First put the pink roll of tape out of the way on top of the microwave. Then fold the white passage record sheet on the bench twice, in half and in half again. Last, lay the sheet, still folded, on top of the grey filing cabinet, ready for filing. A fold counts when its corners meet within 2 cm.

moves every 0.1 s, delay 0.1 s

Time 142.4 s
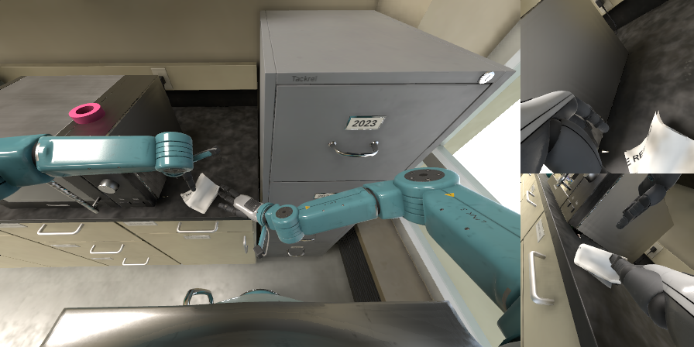C551 R482636318474594523430465562029t555603575i526642600m504653602e583576297 L442610332499600500572501430046t515495624i515411626m506457575e394549290

R456488520501493501500e463489514 L497489502500515500500t500497500i500502500
R459496520501495501500e462492510 L498492502500513500500t500496500i500503500m500500499
R465503520501497501500e465498504 L498495502500512500500t500489500i500510500m500500497
R476511515e475505499 L498496501500511500500t500496500i500503500m499500500
R487516509e484510496 L499497501500511500500t500497500i500503500m500500501
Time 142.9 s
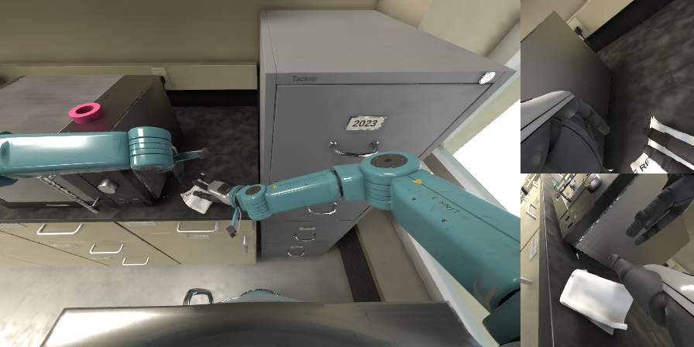C551 R461634328471593522425464556029t555603575i526642599m504653602e562572302 L440605333499600500550501413035t515488624i515418626m506457573e386545284

R495519504 L499497502500511500500t501489499i501511499m500500499
R499520501 L499497503500511500500t500497500i500504500m500500501
R500520500 L499498503500511499500t500497500i500504500
R500520499 L499498503500511499500t500497500i500504500m500500501
R500519500 L499498502500511500500t500499500i499502500
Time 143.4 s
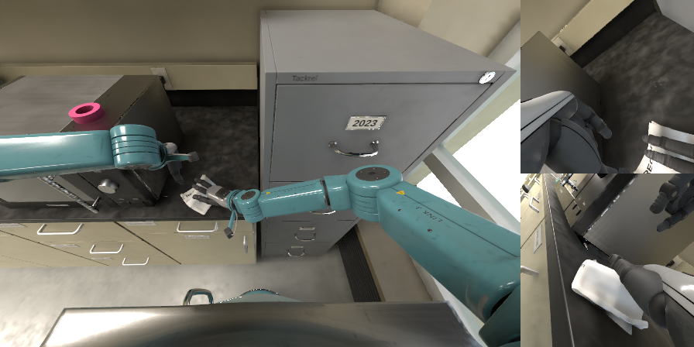C551 R460643329471593522425464556029t555603575i526642599m504653602e559577299 L440604334500600500533500406028t515483624i516423626m506457574e383544280

R501518500 L499498502500511500500t500497500i500504500e495495493
R501515500 L499498503500511500500t501489498i501512498m500500498
R500513499 L498498503500510500500t500496500i500504500m500500501
R500512500i500503496 L499499502500508500500t500497500i500504500m500500501
R500510500i501503496 L499499501500505499500t500492499i500508499m500500498
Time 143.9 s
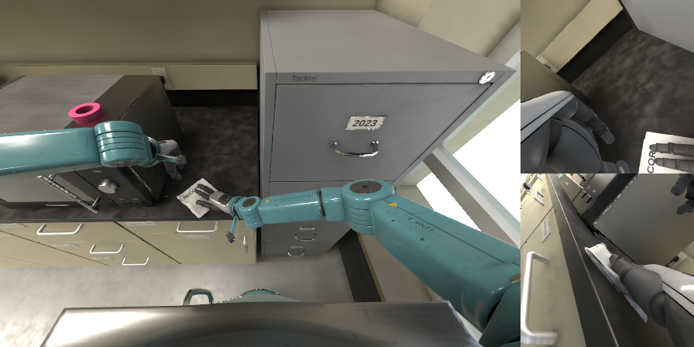C551 R460651329471593522425463555030t555604575i526643598m504653601e557585295 L439603335499600500513500401017t515476624i516431625m506457574e379542275

R501508500i501502497 Lt500501500i500498500m500499500
Rt500501499i501501497m500499502
Ri501501497m500498503 Lm500500502
R501503500i501501497m500497504
R501499500i501500498
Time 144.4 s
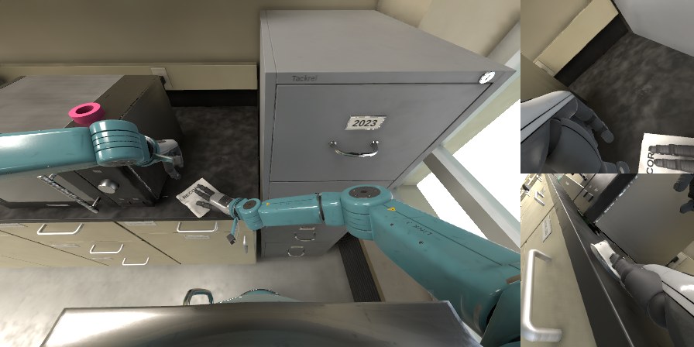C551 R460653329470592523426462555031t555604574i526645595m504656599e557586293 L439602335500600500511500401018t515476624i516430625m506456574e379542274

R501493500i501500497m500496505e499488508 Li499500500
R500483500i502501496e502482512
R500474500i501502496e505479514
R502471498i500499502m500501499e508479514
R507472496i499499502
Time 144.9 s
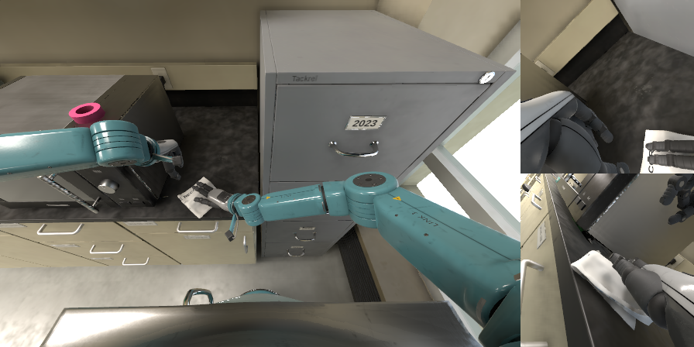C551 R460644329471593522425463556029t555604574i528646592m504652604e559581297 L439603335500600500511500401019t515477624i515430625m506457574e379542274

R518479488i499497504m500501498
R527487480i499498503
R530492477
R527495479e528498496
R519497485
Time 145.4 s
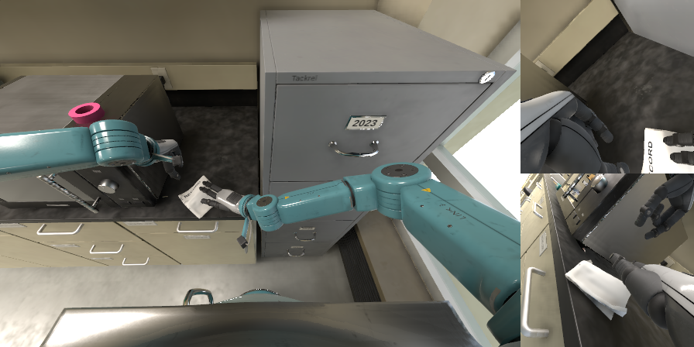C551 R471636321471593523425463556028t555604574i527643597m504653602e571576300 L439602335500600500511500401019t515477624i515430625m506457574e378542274

R511499491
R505500496
hold
R500500500
hold
R501500500
R504501498500501500500
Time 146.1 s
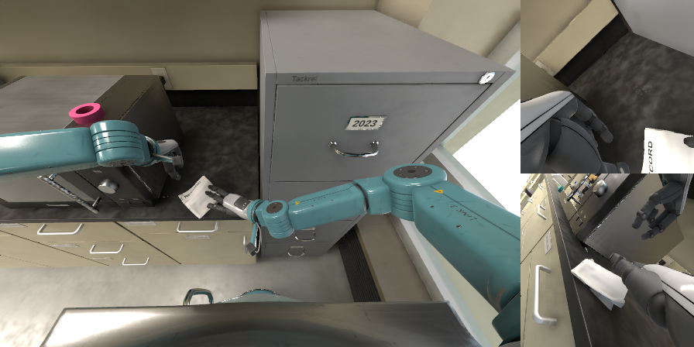C551 R476635317471593522425463556028t555604574i527643597m504653602e577575299 L439603335500600500511500401019t515477624i515430625m506457574e379542274

R508503495499502500500 L500500500500501500500
R515506491499503499500 L501503500500502500500
R521508488499505499500 L501506499500504500500
R521511487499505499500e514509490 L502512498500507500500
R517515489499504499500e510509491 L502517498500510500500
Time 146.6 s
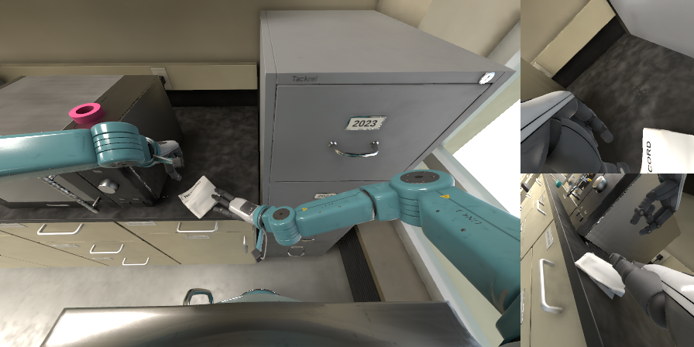C551 R482638314473594522428465559028t555604574i527643597m504653602e582578296 L440604335500600500508500400019t515477624i515430625m506457574e378543274

R510519493e505510492 L502522498500514500500
R505520497 L503526497500517500500
R502517499 L504528496501517500500
R500512500 L504527497501516500500
R499506500 L503525497500512500500
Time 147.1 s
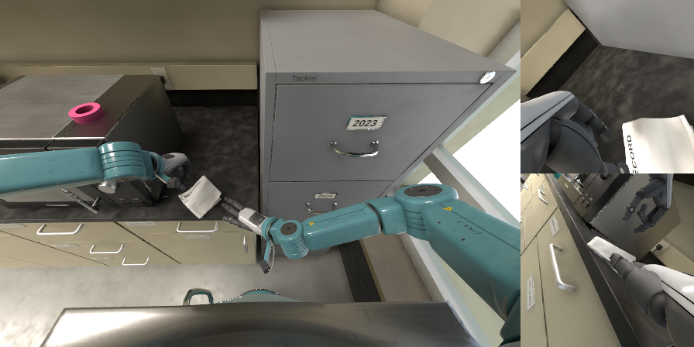C551 R487646311474594523430466562028t555604574i527643597m504653602e585583291 L441616334500600501482501402019t515477624i515430625m506457574e377547272

L502523498500508500500
L501524499500504499500e503507503
L500525500
L500524500500500500500
L500521500
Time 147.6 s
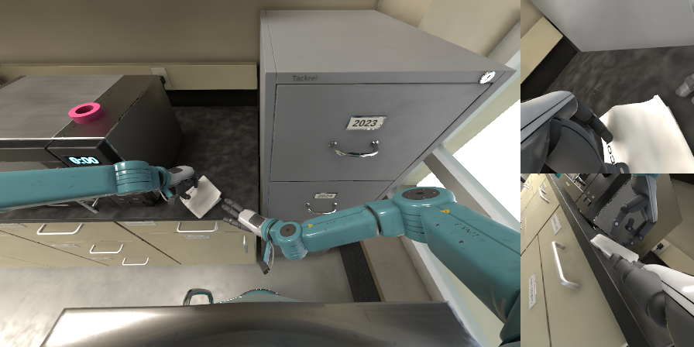C551 R487648311475594523430466562028t555604574i527643597m504653602e585584291 L442630333500600500469501405019t515477624i515430625m506457574e379553273

L500516500
L500511500t500500501
L500506500
R500501500 Li500501500
Lt500495499i501505499m500500499
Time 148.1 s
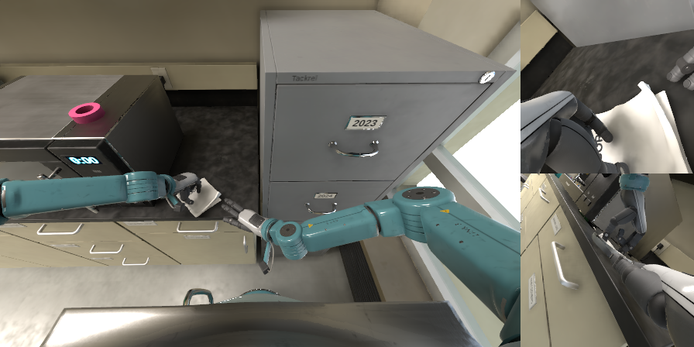C551 R487648311474594523430466562028t555604574i527643597m504653602e585584291 L442636333500600501469501405018t515477624i515430625m506457574e380555274

Lt501493499i501508499m500500497
Lt500495499i500505499
Lt500498500i500502500m500500497
Lm500500497
L500500500
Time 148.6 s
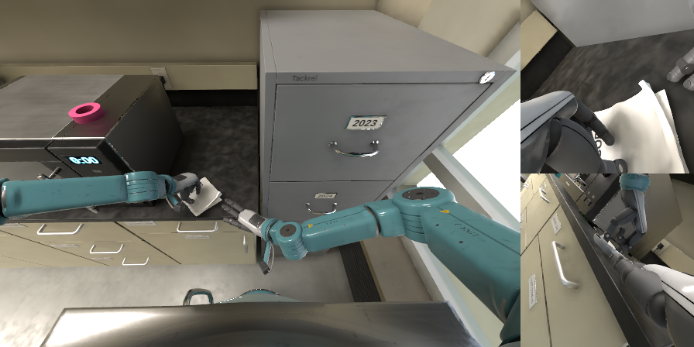C551 R487648311474594523430466562028t555604574i527643597m504653602e585584291 L442636333500600501469501405011t515472624i516436624m506457571e380555274

Lm500500499
hold
Lt500499500
Lm500500501
R497498499 Lt500501500i499499500
R493496497 Lt500504500i499496500m500500502
R491494496 Lt500506501i499493501m500501503
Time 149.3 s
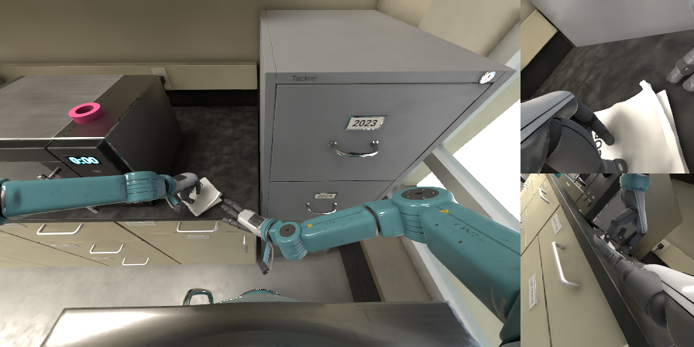C551 R486647310475594523430466562028t555604574i527643597m504653602e584584291 L442636333500600501470501405012t515473624i515435625m506457570e380555273

R491494495 Lt500506501i500493501
R494496497 Lt500506501m500500502
R497499498500501500500 Lt500505500m500499502
hold
Lt500504500
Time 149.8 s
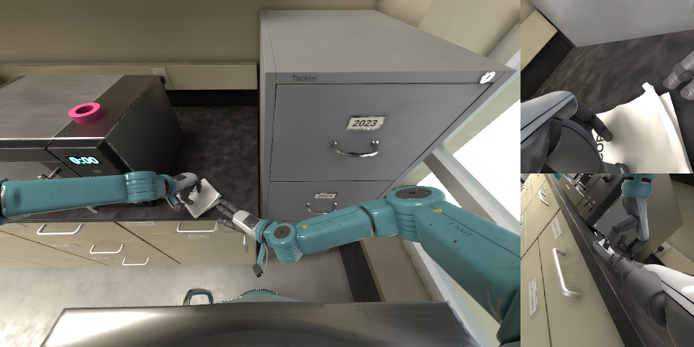C551 R483646309475594523430466563028t555604574i527643597m504653602e582584291 L442636333500600501470501405021t515478624i515428626m507457574e380555273

hold
R497501499
R494503497
R492505497 Lt501501500
R493508500
R494509503
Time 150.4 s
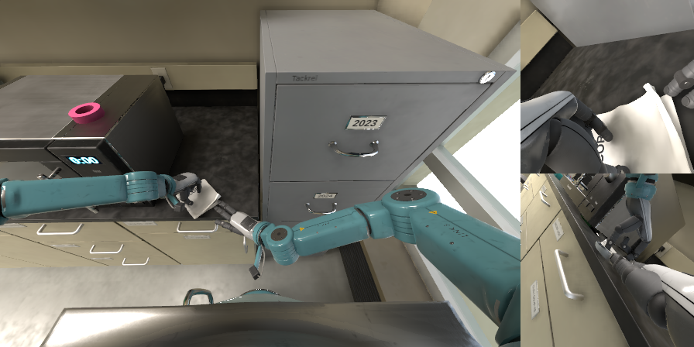C551 R481647308475594523430466563028t555604574i527643597m504653602e579587291 L442636333500600501470501405023t515480624i515428626m507456574e380555273

R494509504 Lt501500500
R496509503
R497510502e494502500 Lt500499500
R498510501 L500503500
R499511501i501500500 L500505500i499500499
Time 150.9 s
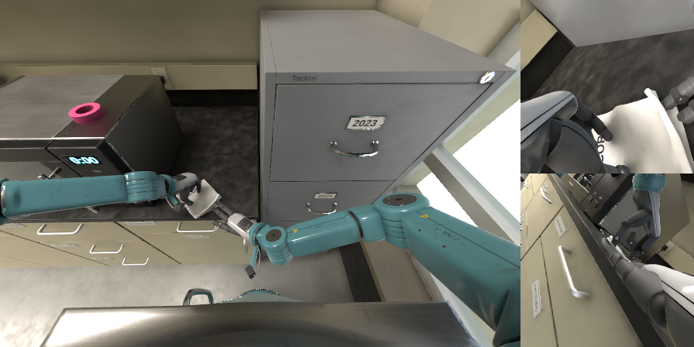C551 R478651309474594523430465563029t555604574i526643597m504654600e576588290 L442636333500600501469501405023t515480624i515428626m507456574e380555274

R500510500
Rm501496506
Rm501495507 L498505500i500499500
Ri501496504m501493509 L497505498t501494500i501504500m500500499
Ri501496505m501492509 L496505497t502488498i502510499m500500497
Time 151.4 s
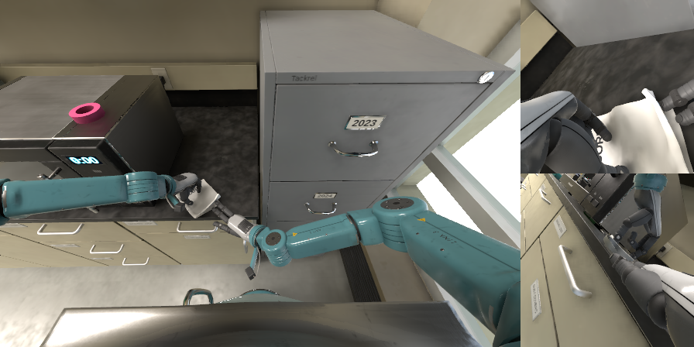C551 R478653310472593525431463562032t555604574i526646594m504658597e576590289 L442636333500600501469501405022t514479624i514427625m507456574e379555274

Rm502492510 L495505496t502484497i502516497
Ri502496505m502491510 L495505496t501488498i501512498m500500497
Ri502495506 L495504497t501493499i501506499m500500497
Rm502492509 L496504498t500498500i500501500m500500497
R501506500i501495506m501491511 L496504498i500500501m500500497
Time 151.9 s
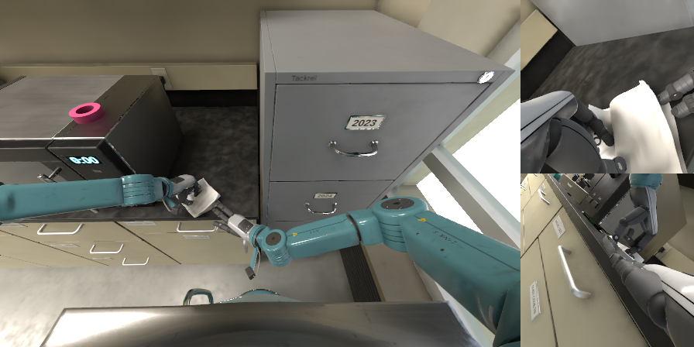C551 R478653310472593525431462562031t555604574i527645595m504656598e576590289 L441636331500600501469501405008t516470623i516437624m507456570e378555272

Rm501490512 L496504498t499501501i499499501m500500497
Rm501490511 Lt499502501
L497504499m499500500
Ri501496504m501490511 Lm500500502
Rm501491510 Lm500500503
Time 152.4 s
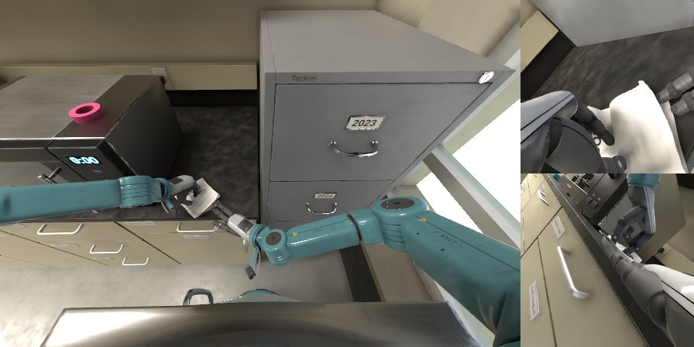C551 R478653310472592526431462562030t555604574i527644597m505656600e576590289 L440636331500600501469501405008t516469623i515435625m506456567e378555271

Rm501490510 L497500499m500500503
Ri500495505 L497495499m500500503
L498485501
Rm501488512 L500475501m500500502
Rm501487512 L500469501t500506500i500495500m500500502
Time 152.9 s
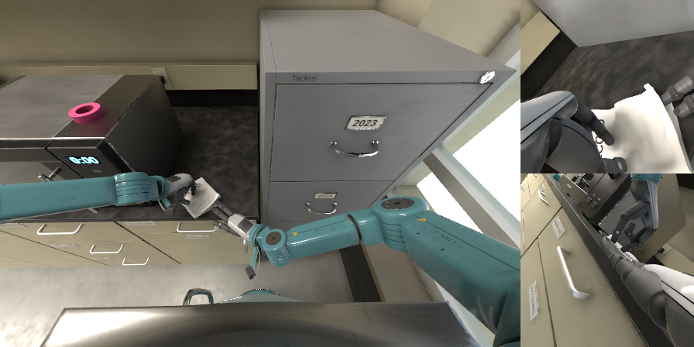C551 R478652310472592526431462562029t555604574i527643597m505655600e576590289 L439632330500600501470501405010t515471624i515435625m507457571e377554270

Rm501487513 L500468501t500508500i500493500m500500502
L500474501m500500502
Rm500487513 L500482500m500500502
Ri500496505 L500491500
hold
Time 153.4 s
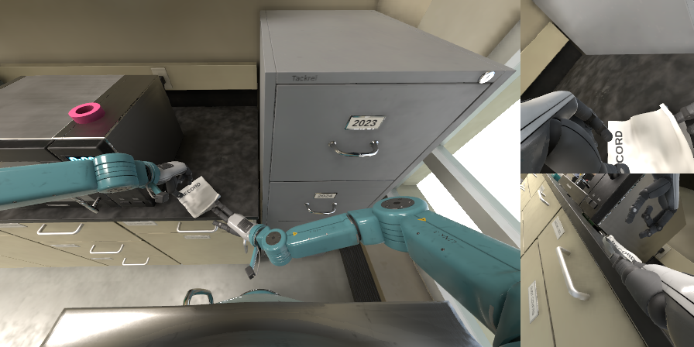C551 R478652310472592526431462562029t555604574i527643597m504654600e576590289 L440618330500600501469501405021t515478624i515428625m507457574e374548267

Rm501486514 L500500501
Ri500496504m501486514
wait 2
Ri500497503m501486514
L499500502e501496502
Rm501485514
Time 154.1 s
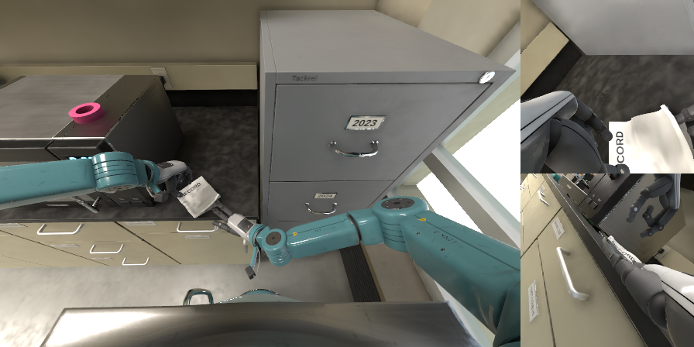C551 R478652310472592526431461562029t555604574i527643598m504654601e576590289 L440618330500600501469501405021t515478624i515428625m507457574e374547268

hold
Ri501498503m501485514
hold
R503507498
R504504497
R507502494i500496503m501485514
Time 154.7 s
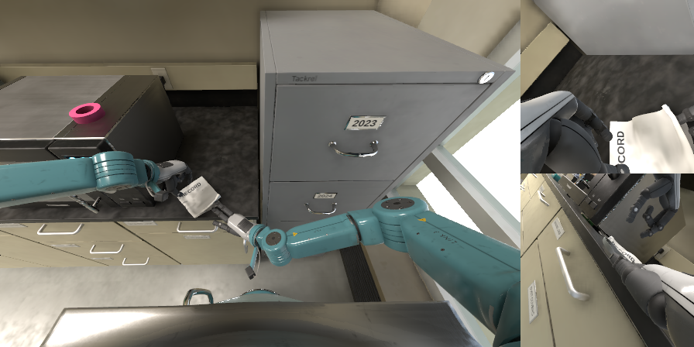C551 R478652310472592526431462562029t555604574i527643598m505654601e576590289 L439618331500600501470501405021t515478624i515428625m507457574e375547268

R514502488i500496503
R518498486i500498502m500486513
R518488490i500500499
R513477497i500503497m500490509e513482511
R508469503i500503496m499496504e509477515
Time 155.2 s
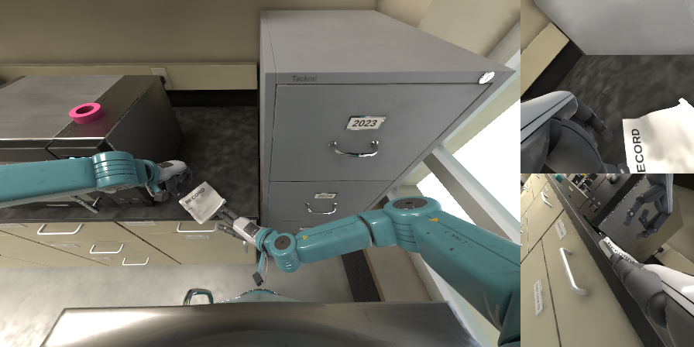C551 R484647305473593524431464563021t555604574i527640600m505642613e584586289 L439618331500600501469501405021t515478624i515428625m507457574e375547268

R505469506i500503497m499506495
R503476505m499509492
R502486502m500509492
Rm500507492 L500501500
R500499501m500505494
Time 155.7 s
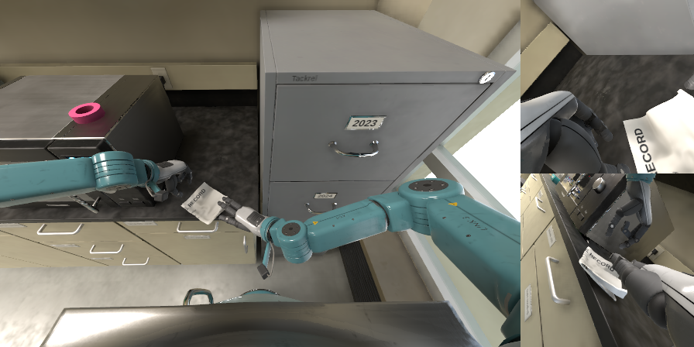C551 R487635307475594523430466563027t555604574i527643597m504650606e586579293 L439618331500600501470501405021t515478624i515428625m507457574e375547267

Rm500503496
Rm500503496
hold
L500500501
L501500502500498500500
L503500505500495500500
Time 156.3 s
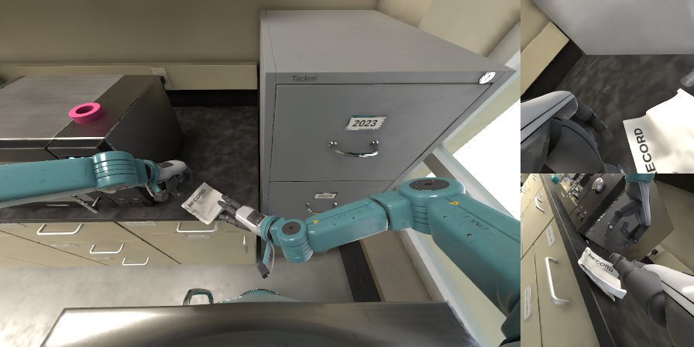C551 R487635307475594523430466563027t555605574i527643597m504651606e586579293 L440618331500600501471501404021t515478624i515428625m507457574e375547268

L504501509499491500500
L505501513499487499500
R500500500 L506502517499484499500
L507502519499482500500
L508502520499481500500
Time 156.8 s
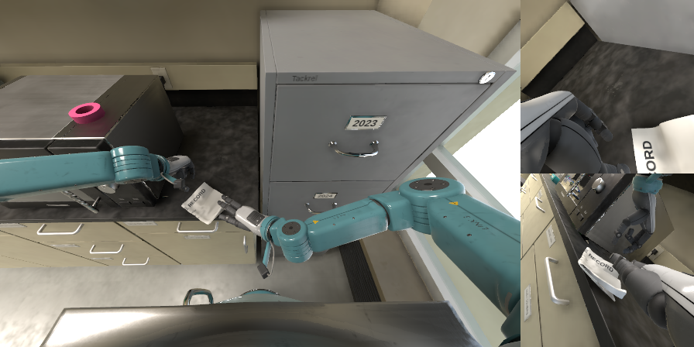C551 R487635307475594523430466563027t555605574i527643597m504651606e586579293 L442619338501600499495499400021t515478624i515428625m507457574e381549277

L508501520499481500500
L507501519499481500500e521502523
L508501519499481500500
L508501520499481500500
L508502520499481500500
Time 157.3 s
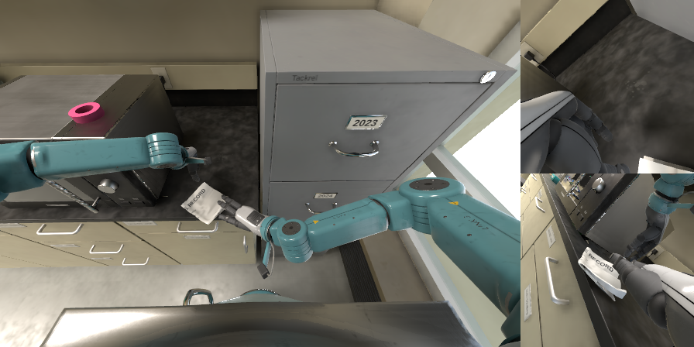C551 R487635307475594523430466563027t555605574i527643597m504651606e586579293 L447620348502600497530496405021t515478624i515428625m507457574e392551288

L507502519499481500500
L507501519499482500500
L508502519499482500500
L508502520500481500500
L508502520499481500500e531502515
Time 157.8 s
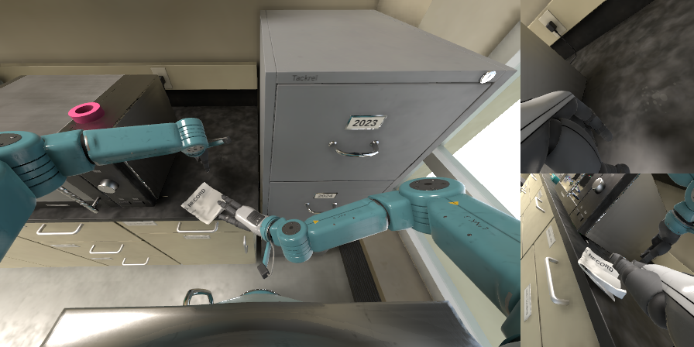C551 R487635307475594523430466563027t555605574i527643597m504651606e586579293 L451621359504600496560494421021t515478624i515428625m507457574e407555297

L507501519499482500500
L506500516500485500500
L505501512500488500500
L503501508500492500500
L502500505500495500500
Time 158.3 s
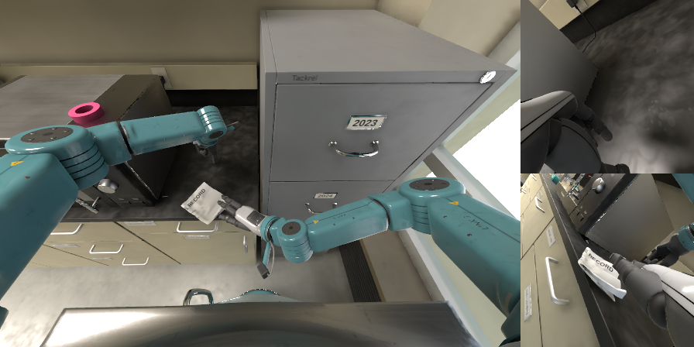C551 R487635307475594523430466563027t555605574i527643597m504651606e586579293 L454621366506600495579493439021t515478624i515428625m507457574e420556302

hold
hold
hold
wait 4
R495500500500499500500 L500500499500502500500t500499500
R489501500500498500500 L501500498499504500500t500494499i500505499m500500499
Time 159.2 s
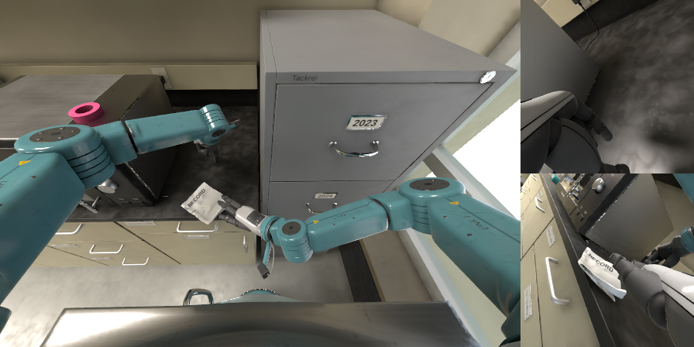C551 R486635307475594523430466563027t555605574i527643597m504651606e586579293 L454621367506600496579493440021t515478624i515428625m507457574e420556303

R478502499500497500500 L502500497498506499500t500499500i500501500m499500500
R468503499500497500500e470502507 L503501496497509499500t501492499i501508499m500500498
R458503498500495500500e460502508 L503501495496513498500t500501501i500500501m500500501
R452504498500494500500e456503506 L504501494496516498500t500499500i500502500m500499500
R454507498500495500500e458504503 L505501493495517498500t500492498i501509498m500500499
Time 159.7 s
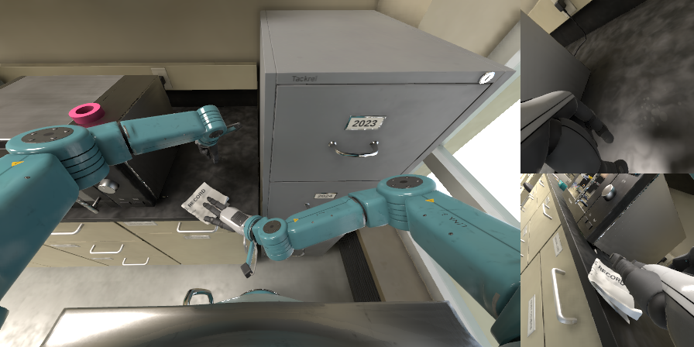C551 R470637306473594521426466558027t555605574i527643597m504651606e569581297 L455622365506599490568488427014t516474624i516432625m506457574e416555301

R461509498500496500500e464505499 L505501493495517498500t500497500i500503500m500500501
R472515499500497501500e474508494 L506501494495517498500i499502501m500500501
R481520500e482511491 L505501494495518498500t500503501i499498501m500500501
R490521500 L506501493495518498500t501492499i501508498m500500498
R496517500 L505501493495517498500t500498501i500504500m499500500
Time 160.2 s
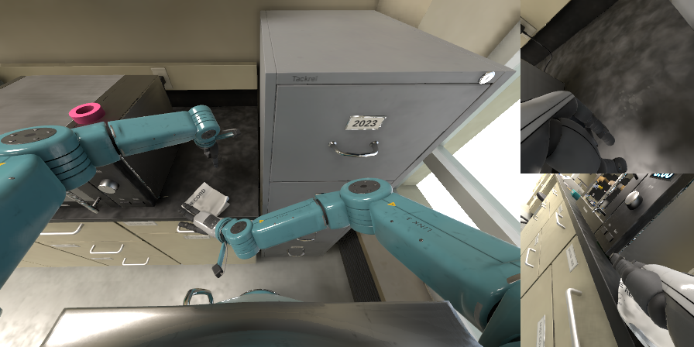C551 R454645306472594519423466554027t555605574i527643597m504651606e555585294 L458622361504598479541479411010t515471624i515436625m506457574e412555300

R499514500 L505501493495517498500t500498501m500500501
R500511500 L506502493495517498500t499499501i499500501
R501506500 L506502493495517498500
R501502501 L505502494495517498500t500493498i501507498m500500499
R504501504m500503495 L505502494495517498500t500498500i500501500m500500499e499499500
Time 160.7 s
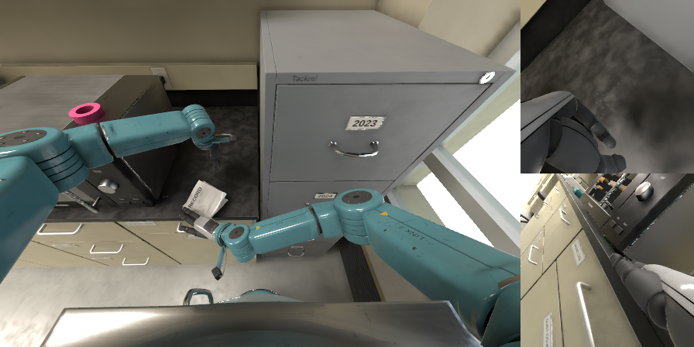C551 R453650306472594520423465554027t555605574i527643597m504651605e555588292 L461623357499595470510470405003t515466624i516440625m506457575e410555299

R507501508m500504495 L505501493496516498500t500496500i501503500e498497500
R511500512m500504494 L505501494496514498500i500501501
R513500515m500504494 L504501495496512498500t499497501i500503501m500500501
R515500516m500502496 L503501497497508499500t500496500i500504500
R515500516m500502498 L502500498499505499500t500496500i501505500
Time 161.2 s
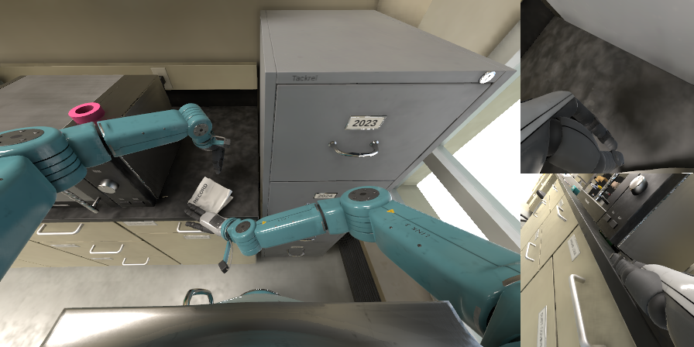C551 R458650310472594520423466554028t555605574i527643597m504653603e559587293 L463623353494593464486463408000t515462624i516444626m506457574e410554299

R512499513 Lt501496499i501504499
R509499510e506493505 Lt501489496i502511496m500500498
R505500505m500501498 Lt502480492i504520491m500500497
Rm500500499 Lt501486495i502514495m500500497
Rm500499501 Lt500496499i501504499m500500497
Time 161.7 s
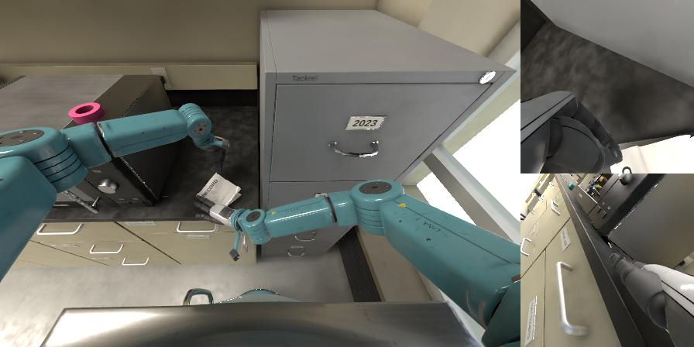C551 R463650316472594519423466554029t555605574i527643597m504655600e563584295 L463623353493593463482463409000t515458624i517449625m506457572e410555299

Lt501498499i501502499m500500497
Lm500500497
Rm500499501 Lm500500497
Lt500498499
L500501500
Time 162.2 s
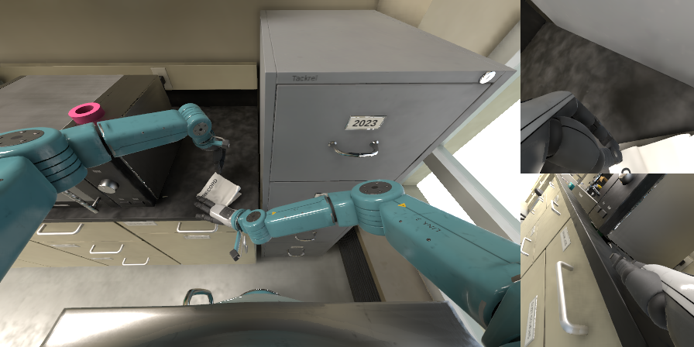C551 R463650316472594519423466554029t555605574i527643597m504654602e563584295 L463623353493593463482463409000t515459624i517447625m506457568e410555299

R500501500 L499504501499500501500
R500502500 L499508503498500501500
R500503500 L498514504496500501500m500500501
R500503500 L498517505496500500500
L499516503t501493498i501507498
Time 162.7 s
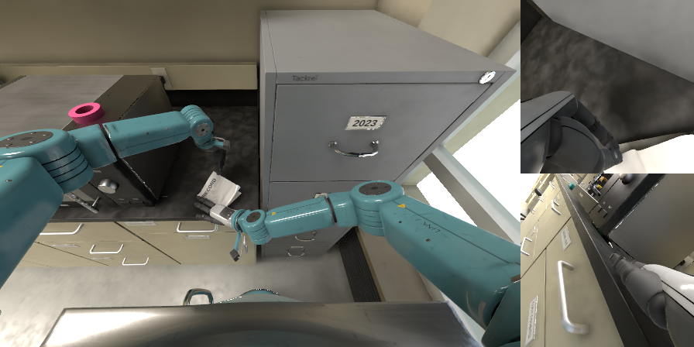C551 R463651316472594520423466554029t555605574i527643597m504654601e563585295 L463627354492591460482460410000t515459624i517448625m506457568e413556300

L499513502499500500500t502483493i503516493
Rm500499501 L500513501t503475489i504525488m500499498
L500512501t503476489m500500497
L500511500t504481491i497517491
Rm500499502 L500509499i501515492m500500497
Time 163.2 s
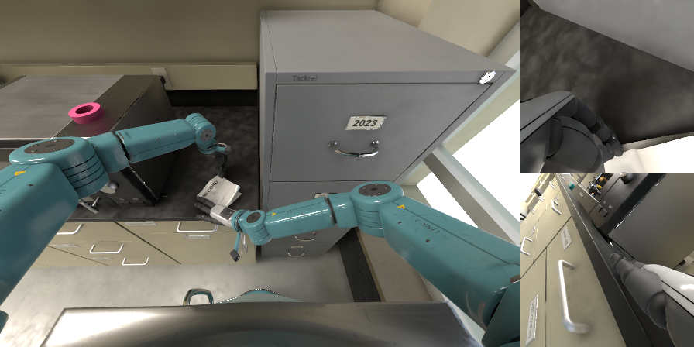C551 R463651316472594520423465554029t555605574i527643597m504654601e563585294 L462634355492590458482457411000t511448620i520458622m506456567e416560300

L500505500t508486494
Rm500498502 L500501500501500500500
Rm500499501 L498500498502500500500m500499498
L496500496503500500500
Rm499498502 L496500494504500499500
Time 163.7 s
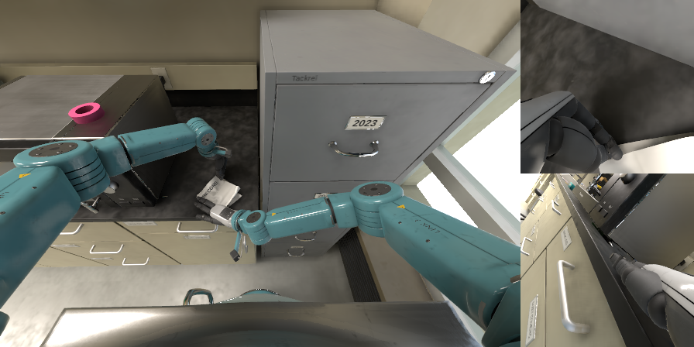C551 R463651316471594520423465554029t555605574i527643597m505654602e563585294 L462636355492591459482458411000t509448620i519460621m506455565e416562299

L496499493506500499500
L496499493509500498500
L497499493511500498500e479497490
L497500493512500497500e480498490
L498500494512500497500
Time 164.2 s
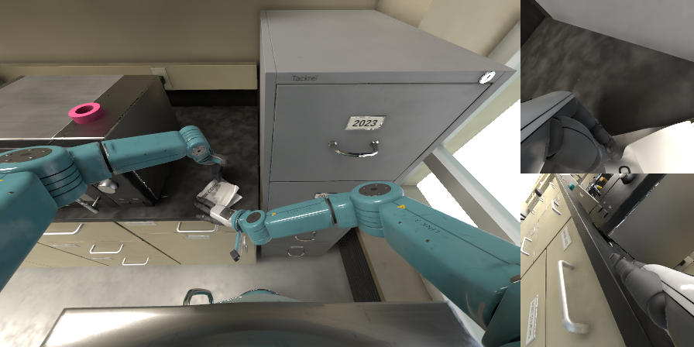C551 R463651316471594520423465554029t555605574i527643597m504653602e563585294 L460636352495597474481474405000t509448620i519460621m506454564e404561294

L498500495509500498500
L499500497506500499500
hold
hold
hold
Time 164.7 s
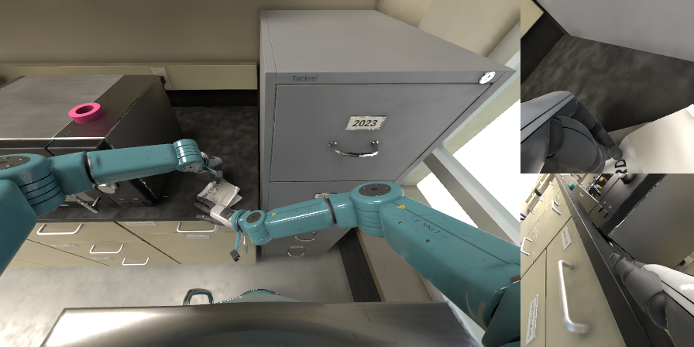C551 R463651316471594520423465554029t555605574i527643597m504654602e563585294 L460636350497599486481486403000t509448620i519460621m506454564e400562292

L501495502
L502491504i502512493
L502488506t508493497i501506496m500501501
Rm500498502 L501487507499500500500t507504502i499495501m500501504
L499486508498500500500t506516504i497483504m500501506
